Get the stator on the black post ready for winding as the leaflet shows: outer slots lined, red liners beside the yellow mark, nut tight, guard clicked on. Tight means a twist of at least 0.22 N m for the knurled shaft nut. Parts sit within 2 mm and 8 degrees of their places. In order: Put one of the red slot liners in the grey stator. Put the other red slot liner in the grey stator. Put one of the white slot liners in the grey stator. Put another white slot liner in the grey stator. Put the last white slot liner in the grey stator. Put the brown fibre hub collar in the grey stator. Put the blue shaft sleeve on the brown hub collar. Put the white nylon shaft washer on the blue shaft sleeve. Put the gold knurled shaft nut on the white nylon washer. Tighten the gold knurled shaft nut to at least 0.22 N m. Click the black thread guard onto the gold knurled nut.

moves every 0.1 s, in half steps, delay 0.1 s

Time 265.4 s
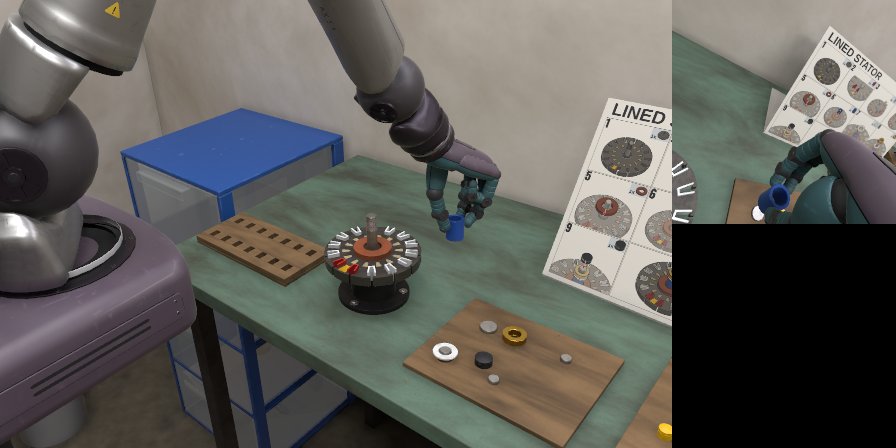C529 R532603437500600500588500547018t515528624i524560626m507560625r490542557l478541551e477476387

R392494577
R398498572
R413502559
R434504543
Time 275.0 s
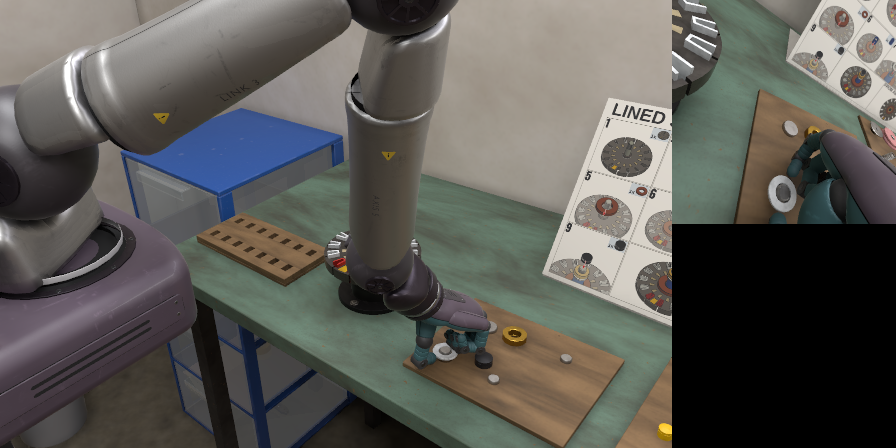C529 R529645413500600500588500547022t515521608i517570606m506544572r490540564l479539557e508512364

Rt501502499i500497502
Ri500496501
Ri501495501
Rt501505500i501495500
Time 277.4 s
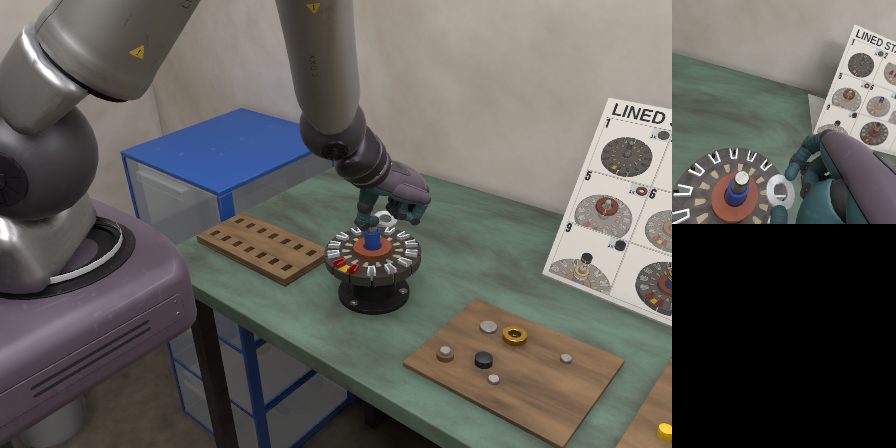C529 R511610446487596523588500547016t517525607i517567608m506545564r490543557l478541552e490486373

R477508538510500505500
R489504520
R494502508
hold
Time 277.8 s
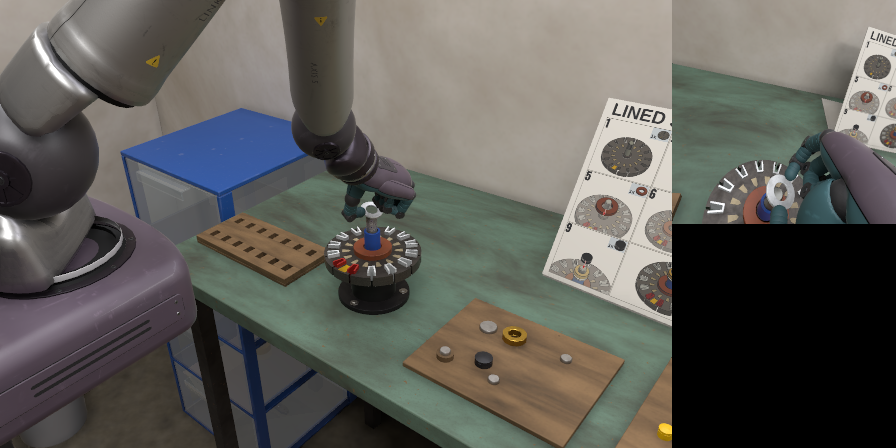C529 R506611455484594530588500547016t517525607i517567608m506545564r490543557l478541552e494490376

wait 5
R500500497
hold
hold
hold
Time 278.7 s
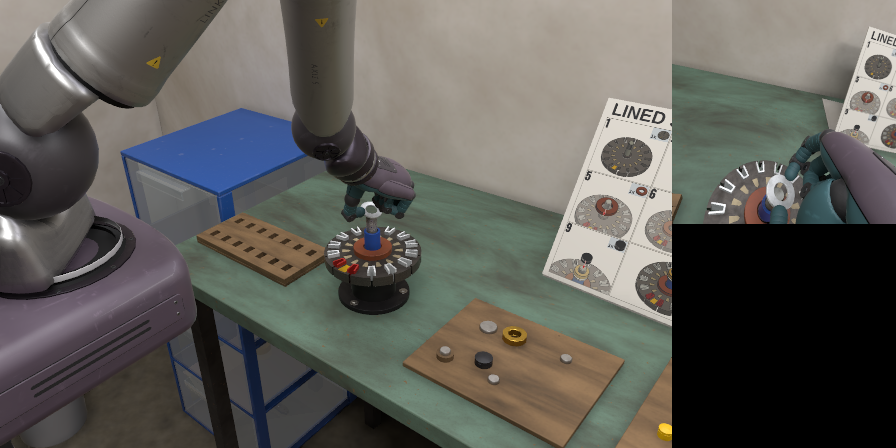C529 R506611455484594530588500547016t517525607i517567608m506545564r490543557l478541552e494490376

hold
R500504497
R500510494
R500512494
hold
R498504501497500497500
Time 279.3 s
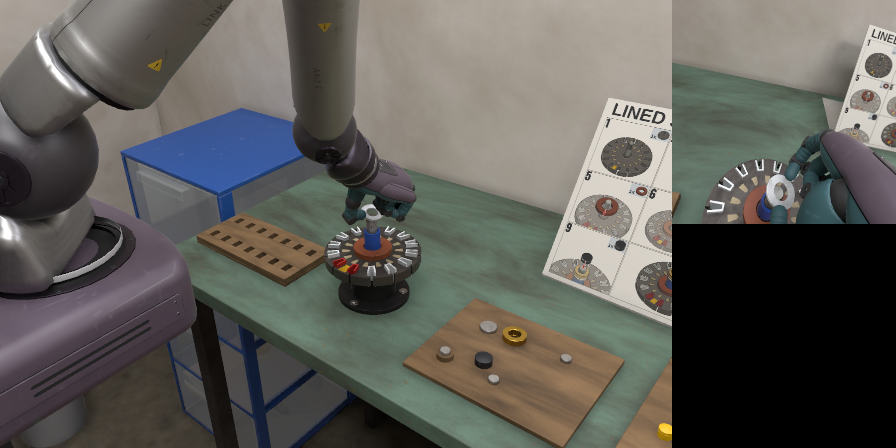C529 R506612455484594530588500547016t517525607i517567608m506545564r490543557l478541552e495491375

R495502504492500494500
R494502505478500487500e463468574
R494502505466500482500e436452610
R497500505458500478500e419448630
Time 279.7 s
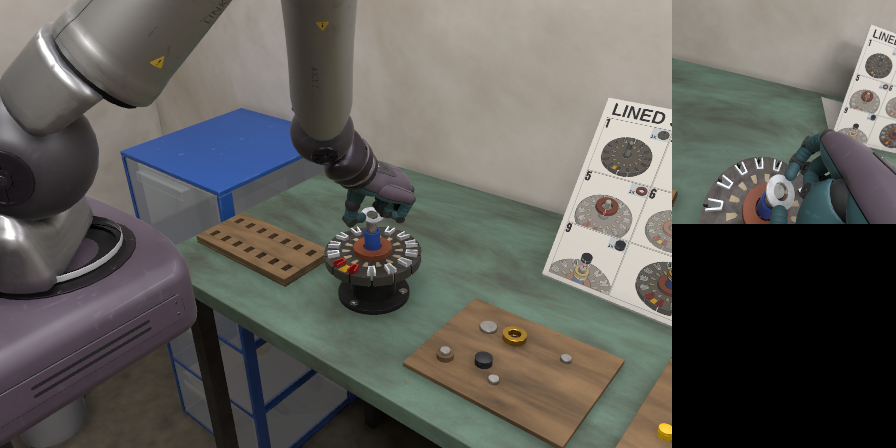C529 R506613455486596526588500547016t517525607i517567608m506545564r490543557l478541552e494490380

R497500505456500477500
R497506503466500482500
R499514498480500489500
R502520499
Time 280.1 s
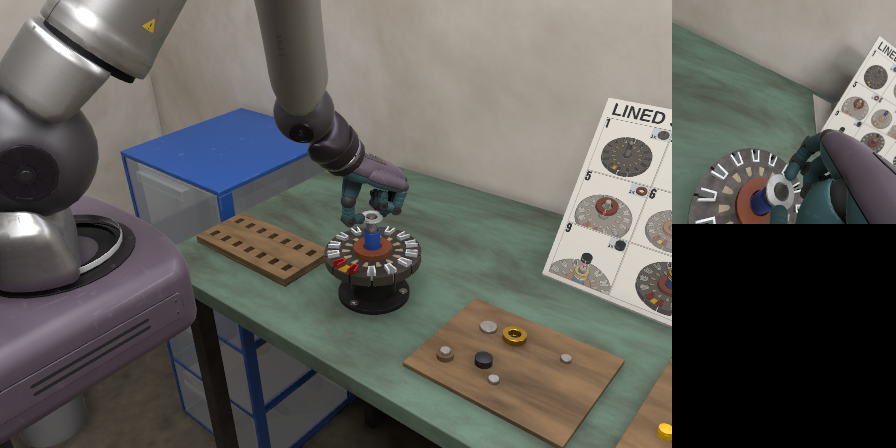C529 R506614455496600506588500547016t517525607i517567608m506545564r490543557l478541552e482483399

R502524499
R500520500499500498500
R500516497
hold
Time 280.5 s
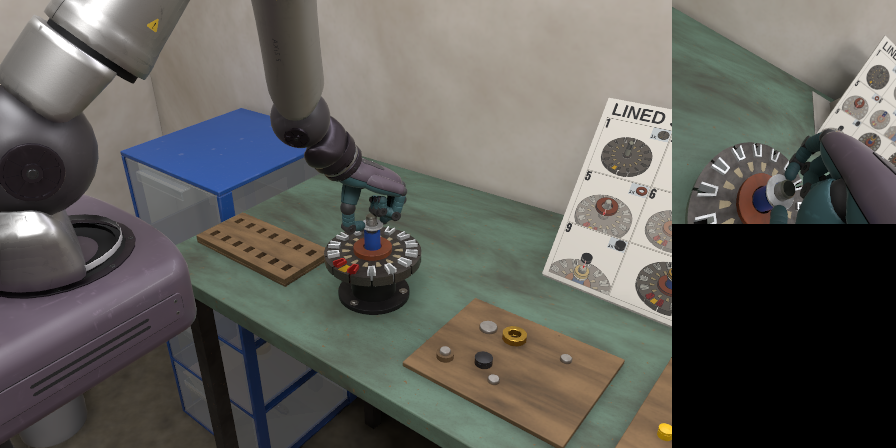C529 R506618455500600500588500547016t517525607i517567608m506545564r490543557l478541552e483486403

R500504497
hold
hold
Rt499502499i500496499
Rt500501500i500499500
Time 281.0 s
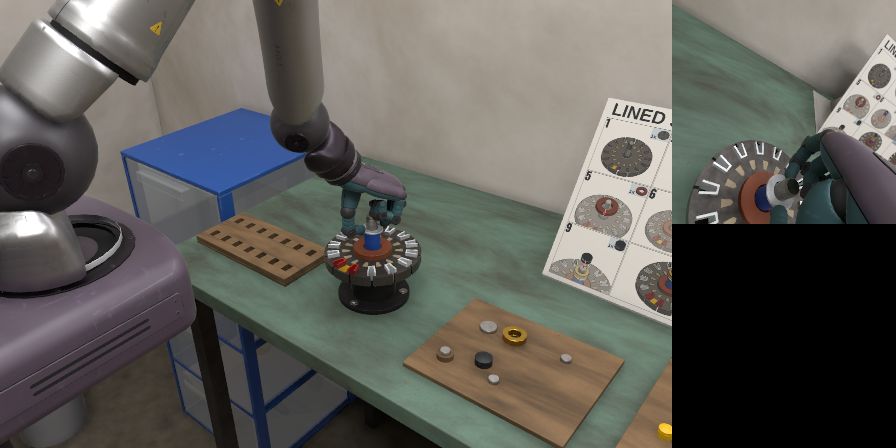C529 R506619455500600500588500547016t517525607i517567608m506545564r490543557l478541552e484487404

R500500497500502500500t500499500i500501500
R500496497t500496501i500503500
R500474497t499494500i499506500
R506452495t498493500i499509500m500499505r500500503l500500502
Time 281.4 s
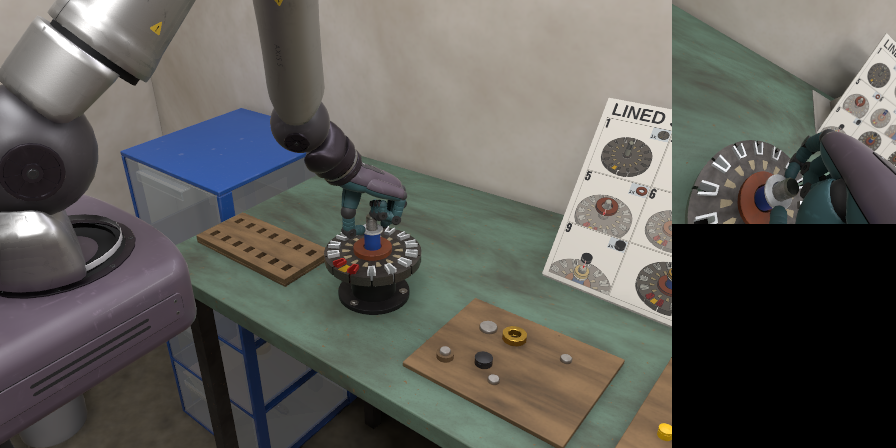C529 R507619455500600500589500546018t517524607i517568608m506545564r490543557l478541552e484487404

R532446473500502500500t499496499i499507499m500500506r500500504l500500503
R565458447500504500500m500500506r500500504l500499504
R597482425i500501499m500500506r500498505
R611500418501504502500l501498504e535508436
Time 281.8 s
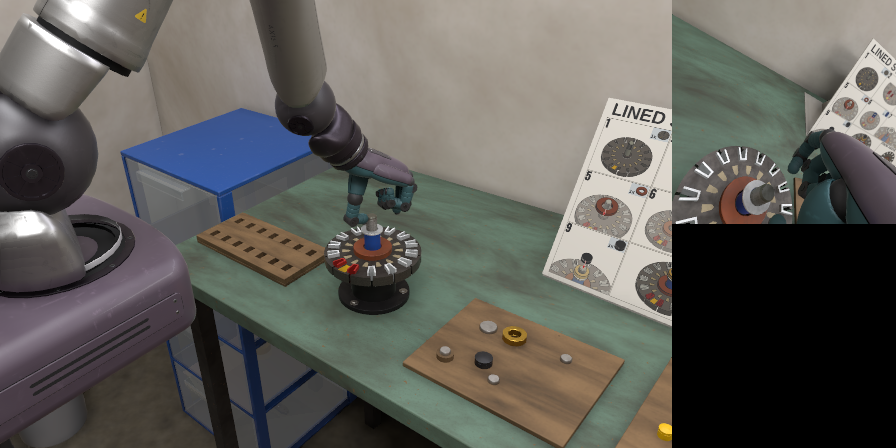C529 R511612452500600500589500546028t516517607i516577608m506544570r490543561l478541555e479481400

R615514412500506500500r500498503e549522434
R615522412500506500500m500500501r500500502l501499503
R612536412500506500500r500500502
R610550413500506500500
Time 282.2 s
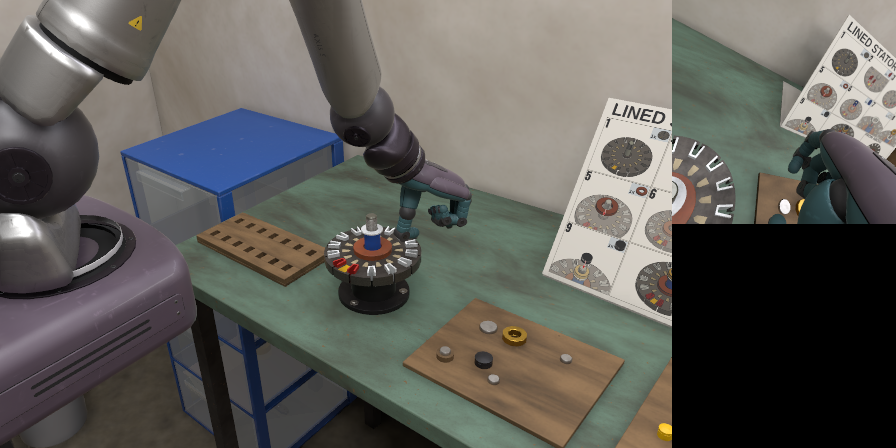C529 R529613439500600500590500543028t516517607i516577607m506544574r490540565l479539559e485483390

R604566419
R595578426502504499500
R577590442502504499500
R556594457
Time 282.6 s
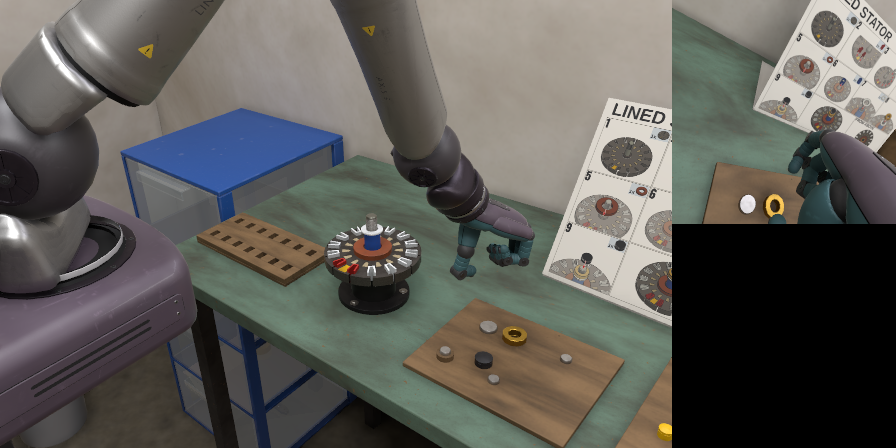C529 R546623426499600499591501541028t516517607i516577607m506544574r490540566l479539559e496493380

R530582474e551582464
R514562485e536564474
R503538492e521540482
R499520496e512524490
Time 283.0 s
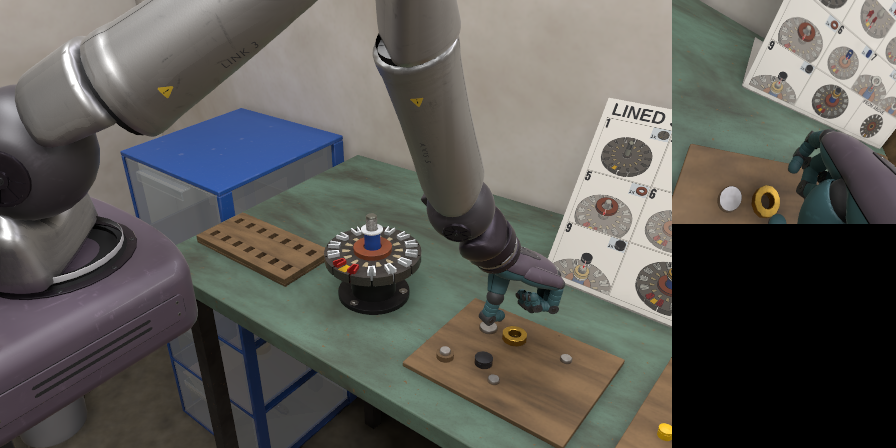C529 R554637421499600500592501540028t516517607i516577607m506544574r490540566l479539559e506507374

R499508498e506512498
Re503504500
hold
hold
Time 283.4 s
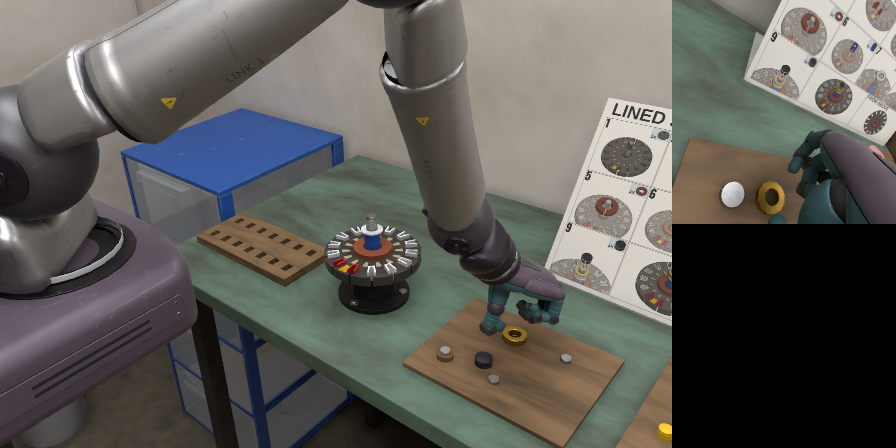C529 R554639420500600500592500540028t516517607i516577607m506544574r490540566l479539559e507509372

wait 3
R497498500
hold
hold
R496512501
R494524502
R493534501
R496532501
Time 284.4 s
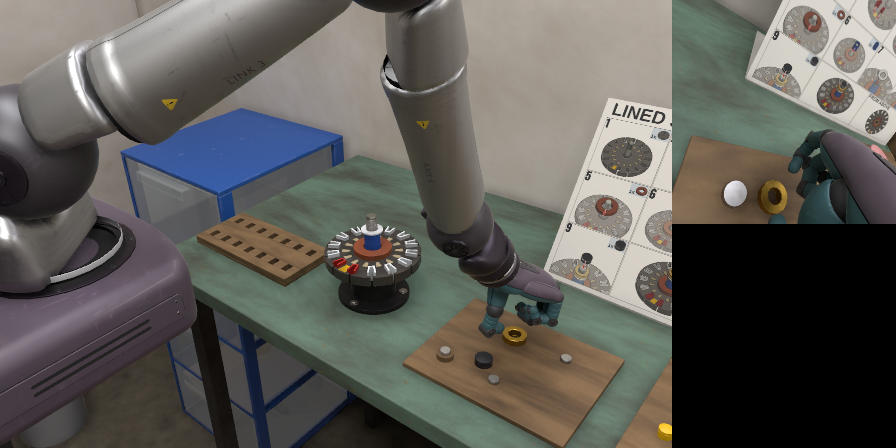C529 R553641420500600500592500540028t516517607i516577607m506544574r490540566l479539559e508511373

R496526498
R497518500
hold
hold
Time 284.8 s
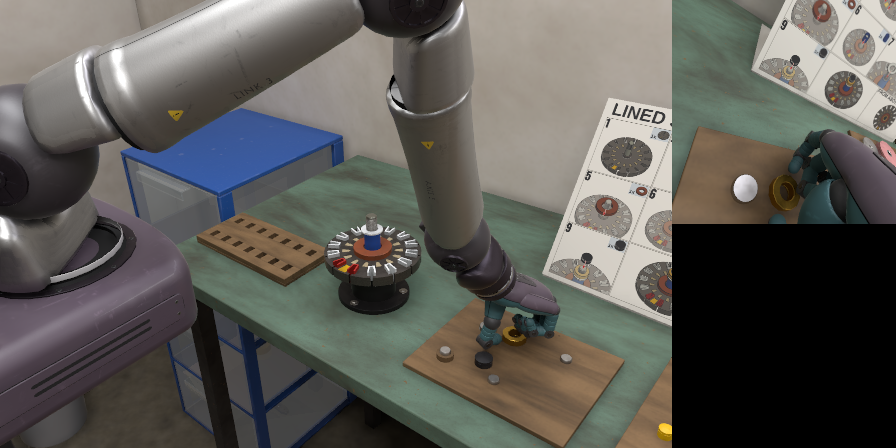C529 R553645421500600500592500540028t516517607i516577607m506544574r490540566l479539559e510515372

R499500498
hold
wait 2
Rt500505500i500495500
hold
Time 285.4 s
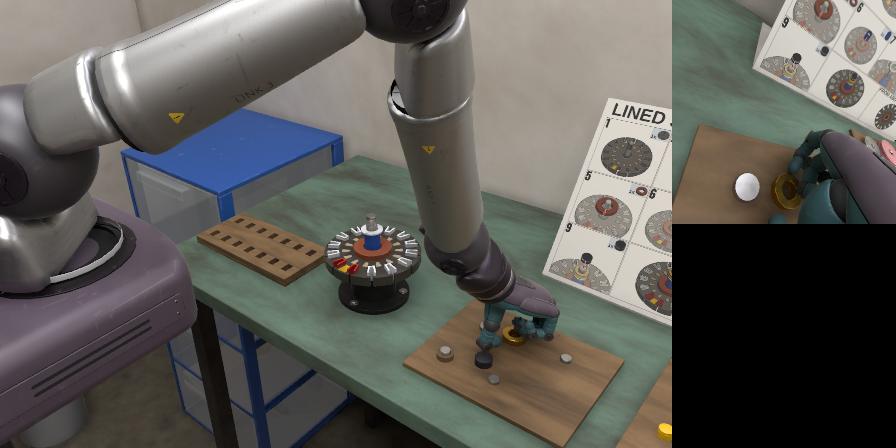C529 R553647421500600500592500540028t516517607i516577607m506544574r490540566l479539559e510516372

hold
Rt501502500i501495500
Ri501495500
Ri501495500
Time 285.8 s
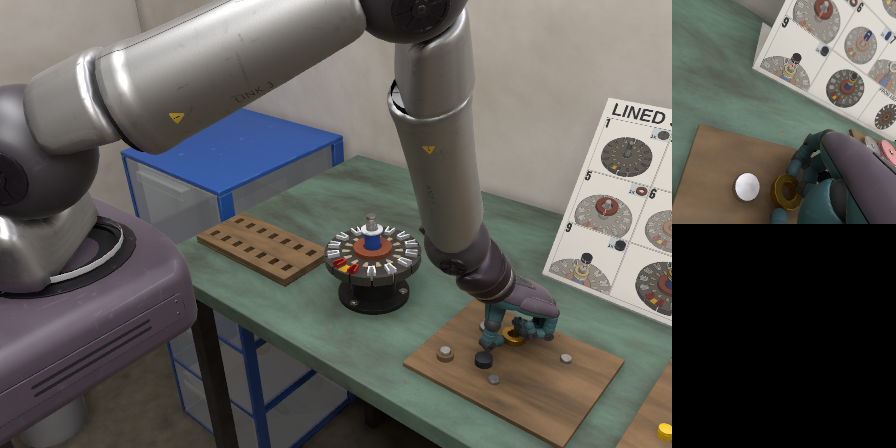C529 R553647421500600500592500540020t517522607i517570608m506544574r490540566l479539559e510516372

Rt500499500i500499500
Rt500502499i500499499m500500499r500500499l500500499
Rt500505498i500497498m500500497r500500497l500500497
Rt500506498i501495498
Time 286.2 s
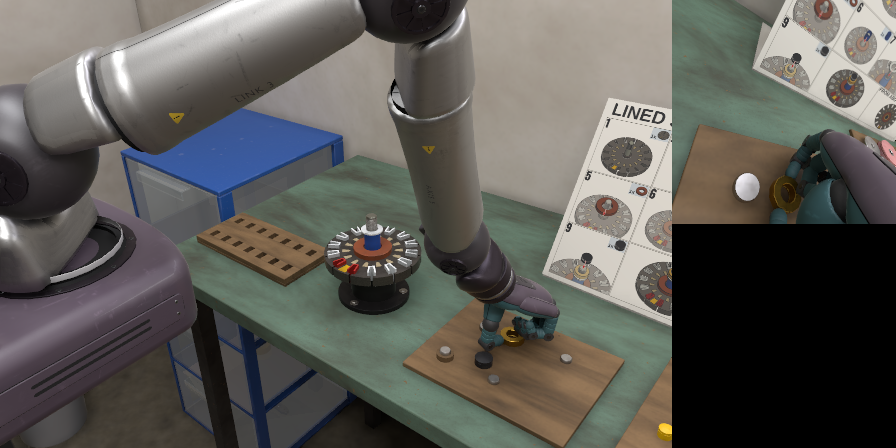C529 R553647421500600500592500540019t517522606i517568607m506544573r490540566l479539559e510516372

Rm500500497r500500497
R498492501t500505499i501493498m500500497r500500497l501501498
R498484501m500500497l501501498
R498462501t501505499m500500497r500500497l501501498
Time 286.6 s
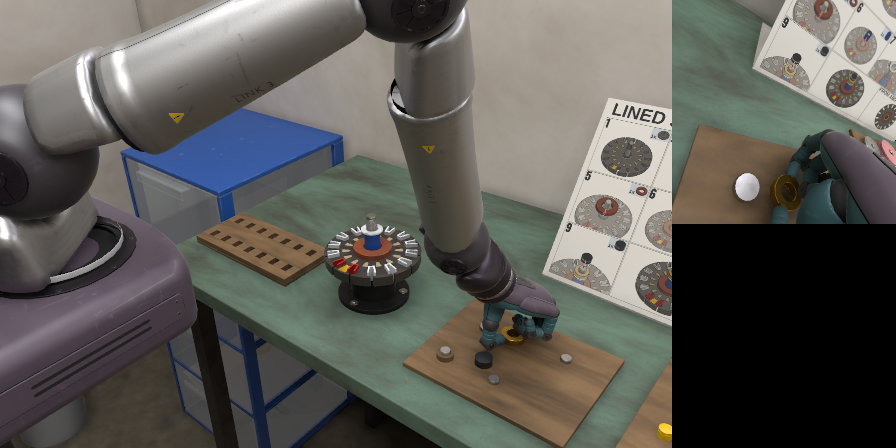C529 R553646421500600500592500540017t517524606i518568607m506544570r491540562l479539556e510516372

R495438504m500500497r499500497l500500498
R488410513e459420514
R474388522503496500500m500500497r500501497l500500498e445402516
R456382535505494503500e436398515
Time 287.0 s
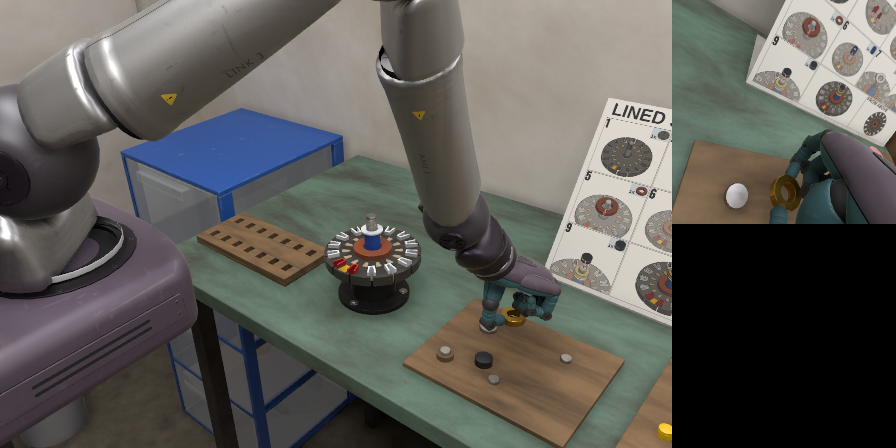C529 R553638421500600500592500540017t518524607i517568607m506544566r490540559l479540554e506508373

R438388545510490505500e433404510
R421404555511488507500t499505498m500501498r499501499l500501499e440420504
R408420565514484507500e448436497
R398434572515482508500e458450494
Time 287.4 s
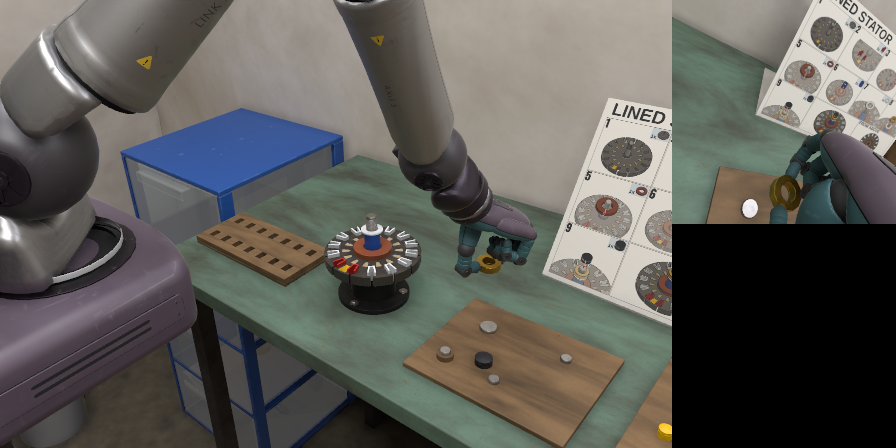C529 R543619429498600505590500545017t517525607i517568607m506544563r490542557l479541552e496493375

R392446574516482510500t500505498r500501499l500501499e465464493
R388456575516482510500e477476491
R388468575515482511500e488490492
R392480574515482511500e502502496
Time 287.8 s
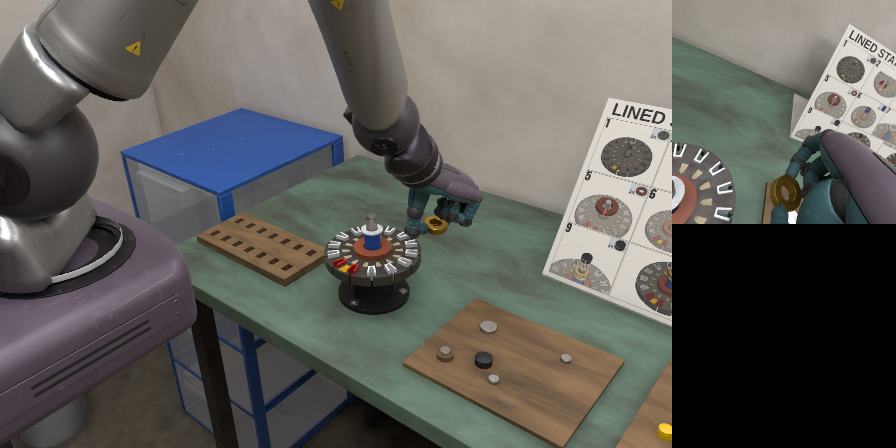C529 R525610442492599513585500553017t517525606i517568607m506545563r490542556l478542551e490486374

R401490569515482511500e511512501
R419500556512486508500e520520504
R440506541508490506500
R463508524
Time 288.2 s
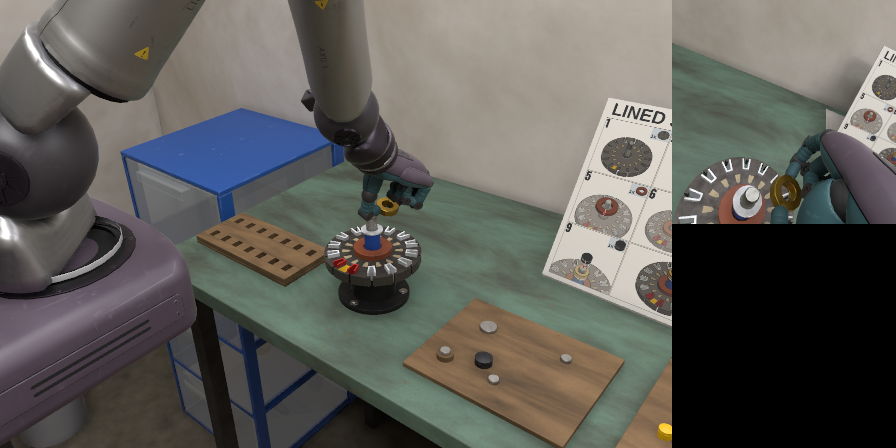C529 R510609453485597519580500561017t517525606i517568607m506545563r490542556l478542551e491486374

R481506511
R491504505
hold
R497500500
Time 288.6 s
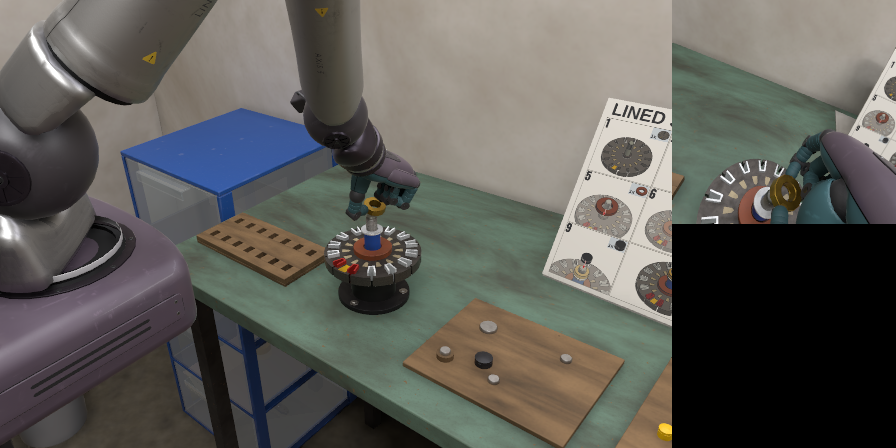C529 R507610455484597520579501562017t517525606i517568607m506545563r490542556l478542551e493488375

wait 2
R497506500502500499500
R497512503500500497500
R497514503
R498512501
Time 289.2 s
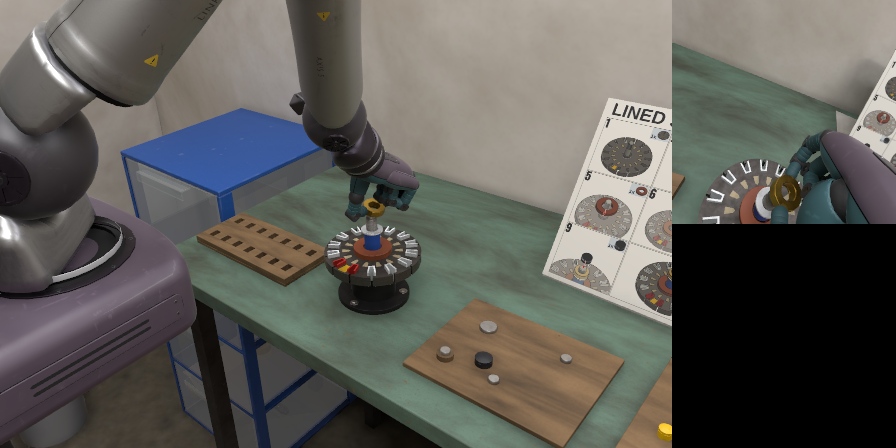C529 R506611456484597520579500562017t517525606i517568607m506545563r490542556l478542551e494490375

R497506503499500498500
R494504502496500495500
R493502504487500490500
R494502502477500483500
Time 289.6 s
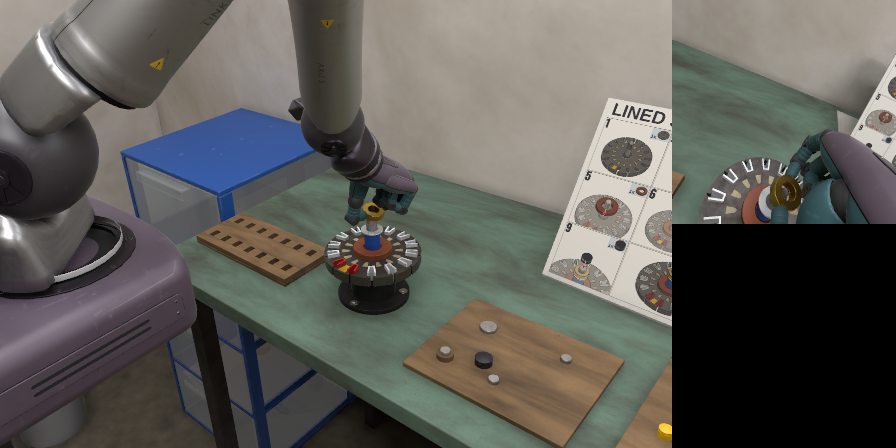C529 R506613456486597519579500562017t517525606i517568607m506545563r490542556l478542551e495491377

R495502504472500477500
R497502503472500477500
R497506500477500483500
R497508500484500487500
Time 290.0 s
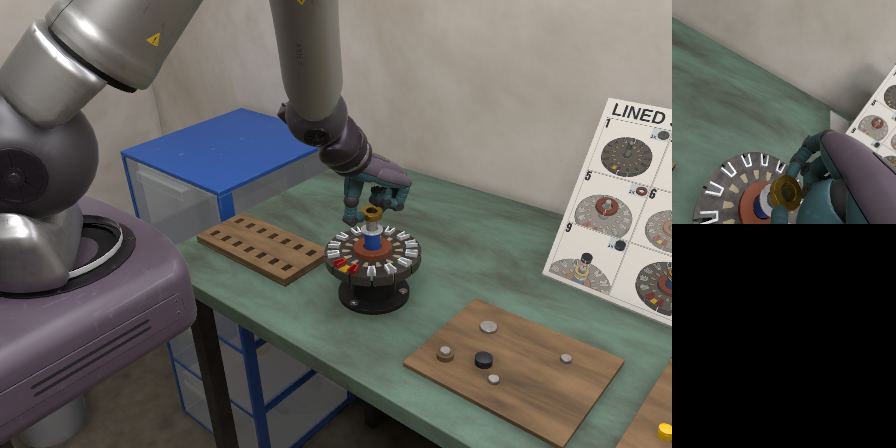C529 R506614456496600506579500562017t517525606i517568607m506545563r490542556l478542551e488485391

R499512498
R500514500
R502512499
R500508497
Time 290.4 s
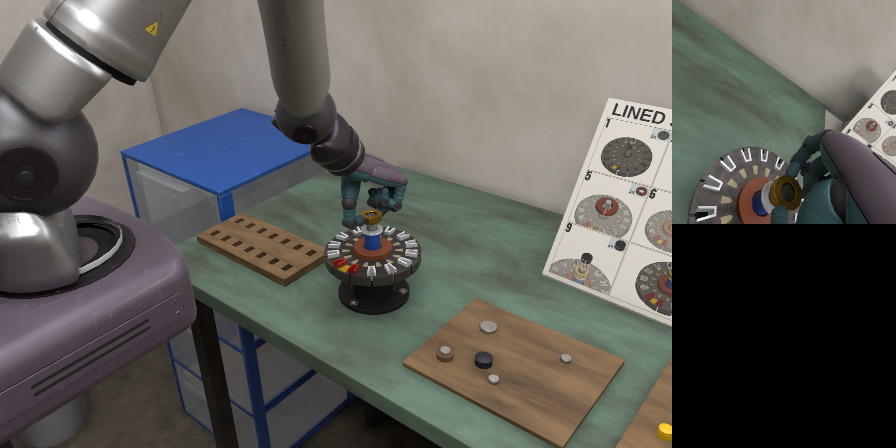C529 R506616456501600499579500562017t517525606i517568607m506545563r490542556l478542551e485485397

R499504498
hold
hold
hold
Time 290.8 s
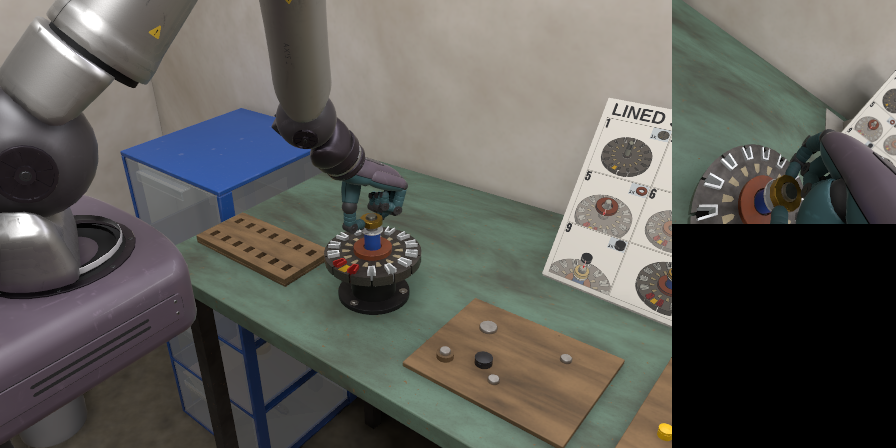C529 R506617456501600499579500562017t517525607i517568607m506545563r490542556l478542551e486486398

Rt500503499i500497499
R500498500t500500501i500499500
R502490499501500502500t500498500i500502500
R500482497t500495501i500504500e493488485
R495476478t499490502i499511501m500499503r500499502l500499501
R488476458t498483511i498519514m500499507r500497503l501497503
R482484445t498483515i498517517m500498507r500498506l500499504
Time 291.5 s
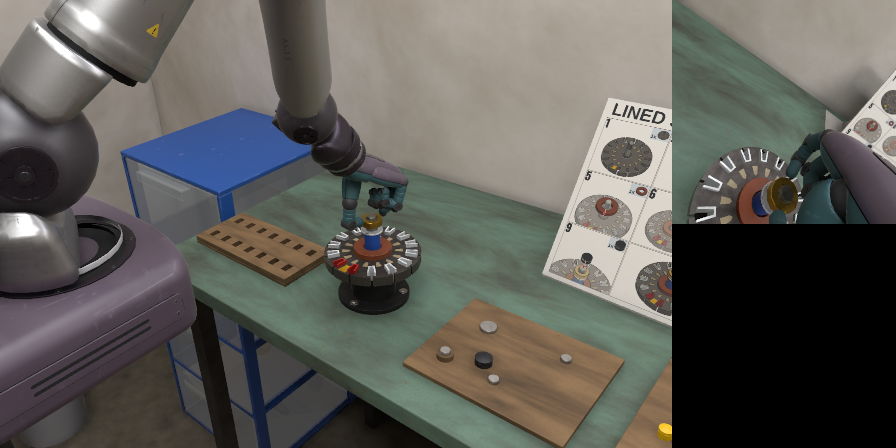C529 R506615456501600500578500562025t516519608i517573608m506545563r490542556l478542551e485485396

R479490444t500488513m500499507r500499504l500499503
R479496457t502495507i500504505m500500505r500500503l500501504
R482498470r500500502l501499504
Rt501499501m500501502r500500502l501499504
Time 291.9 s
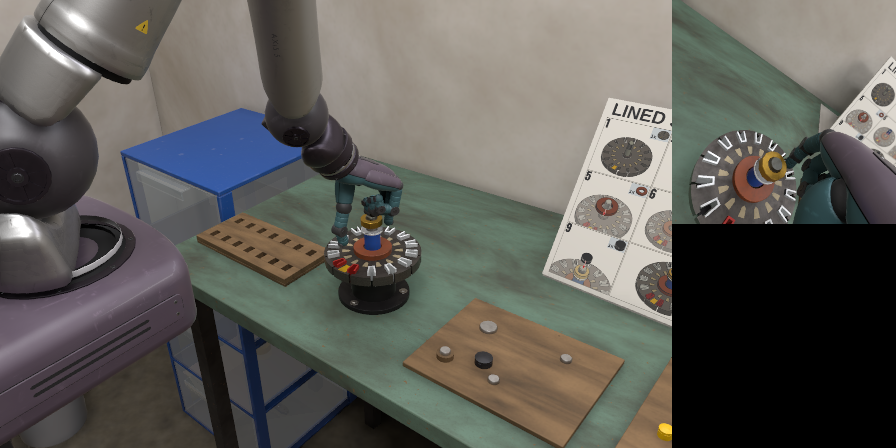C529 R503613449501600500579500562050t515502623i515590625m506543571r490540561l478540555e483482390

Rr500500502
R497500497t498499500r500500502
Rr500500502
hold
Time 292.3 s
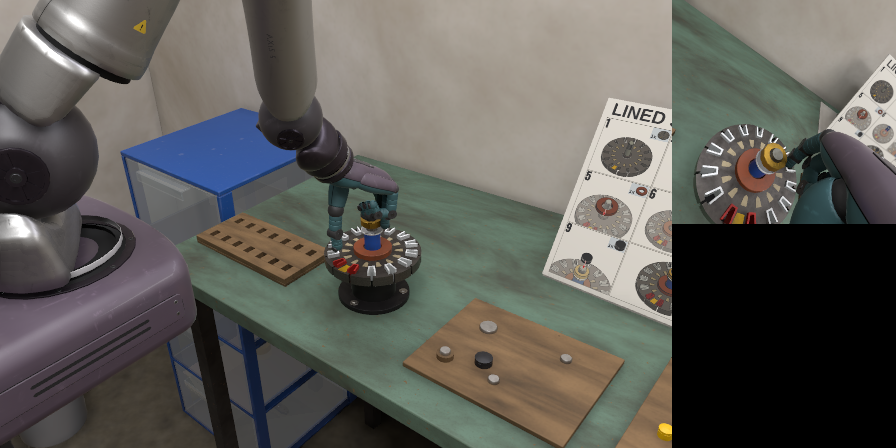C529 R502613446500600500579500562052t515501625i515592626m506544574r490540565l479539559e483481389

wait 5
R484500493
R468500490
R457500490
R452500496
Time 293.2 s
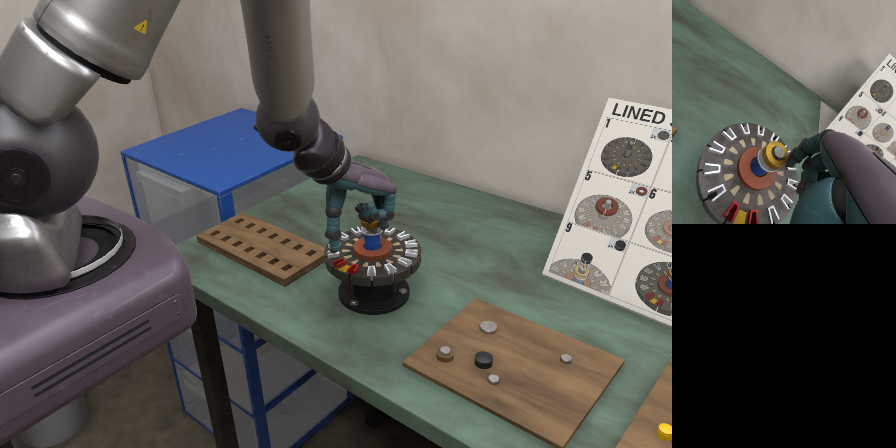C529 R501613446501600500579500562053t515501625i514593625m506544574r490540566l479539559e483481389

R455500509
R460502524i503496501
R473502536i505497501
R488502544e501508526
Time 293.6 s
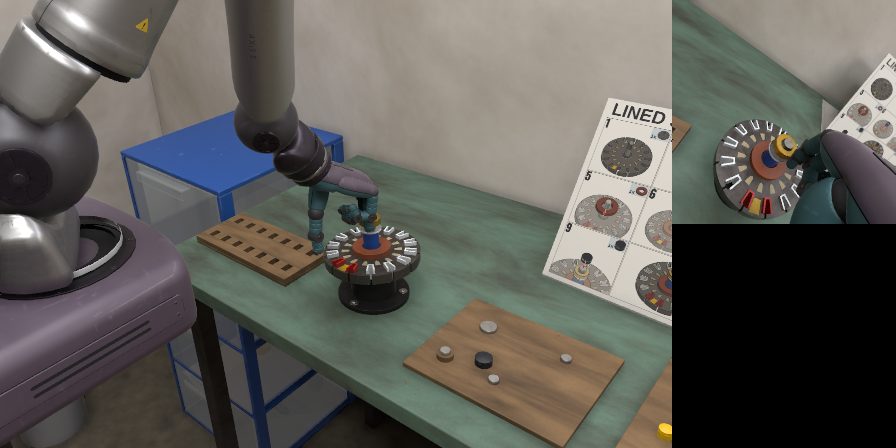C529 R494613445501600500579500561051t515501625i512590625m506544574r490540566l479539559e482481392

R510500539i503504500e503508519
R525498529i502506499
R536498514i500507499
R540498500i500507499
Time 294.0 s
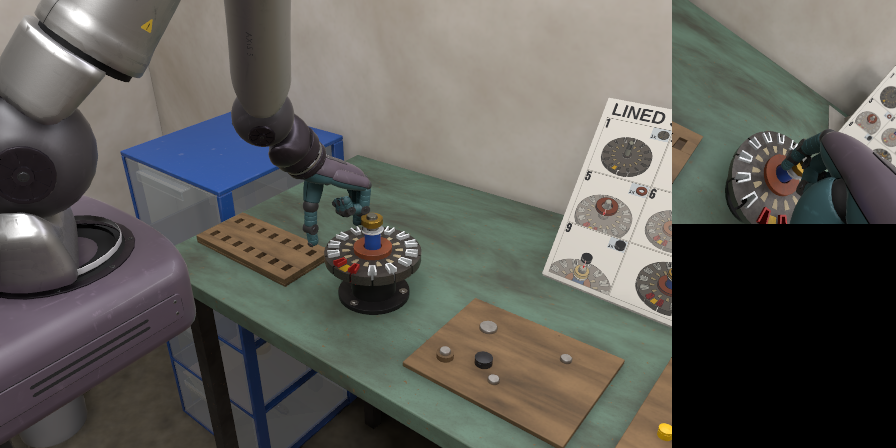C529 R493613452500600500578500562050t515501625i518588626m506544574r490540566l479539559e482482395

R538498486i499508499
R532498473
R523498462i497504499
R509498458
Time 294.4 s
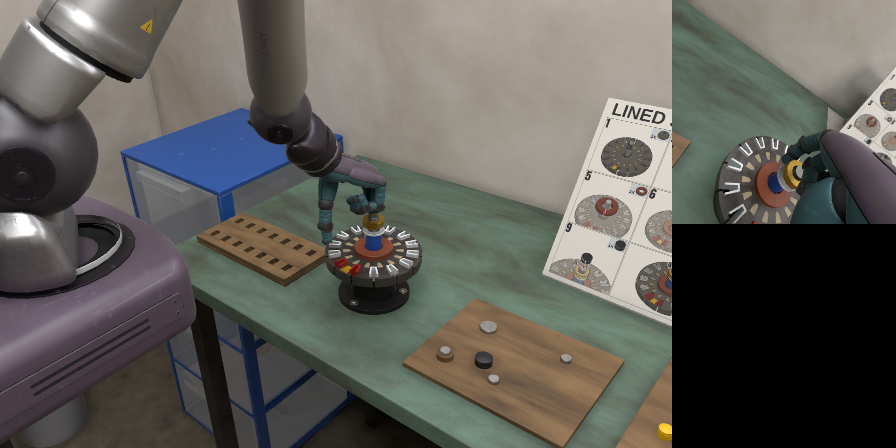C529 R498613452500600500578500563054t515501625i520596625m506544574r490540566l479539559e483482394

R492498460i496495500
R477498464i496492501
R465498475i496489502
R459498485i498487502
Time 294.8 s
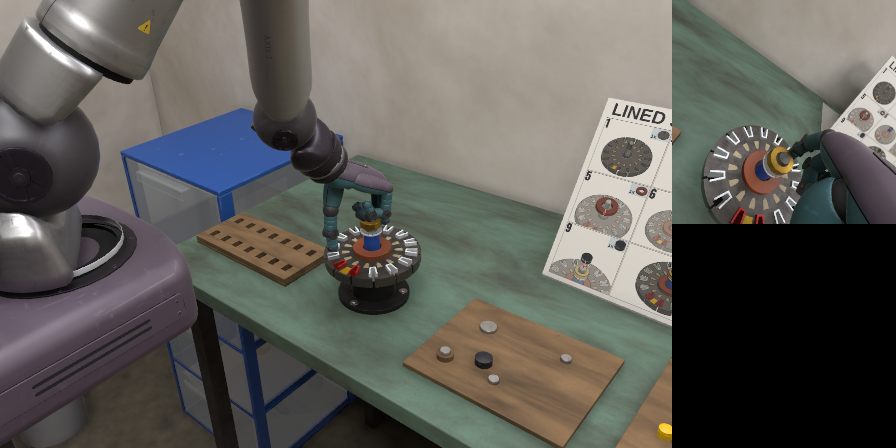C529 R500613447501600500579500562057t515501625i515602623m506544574r490540566l479539559e484482390

R456498507i501486502
R460500521i503489502e497504521
R475500535i503494501e498506525
R493502538i502500501
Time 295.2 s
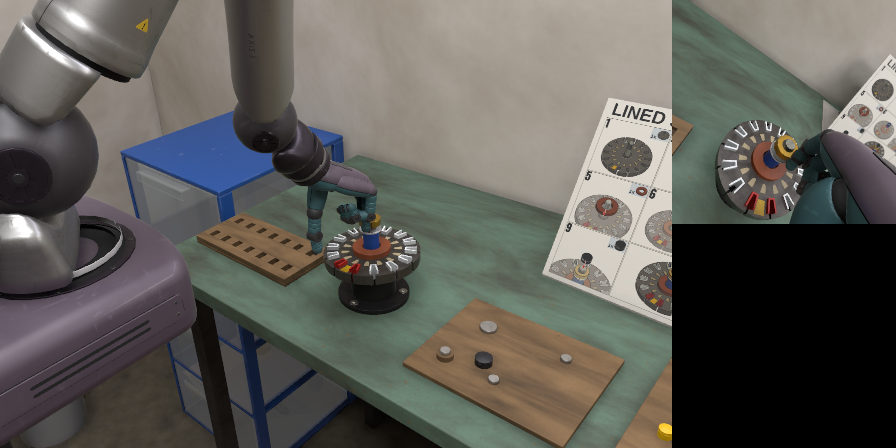C529 R493613446501600500579500561050t515501625i513587625m506544574r490540566l479539559e482481391

R513500534i501504500
R526500525i501507500
R536500514i501511499
R539500503i500513499
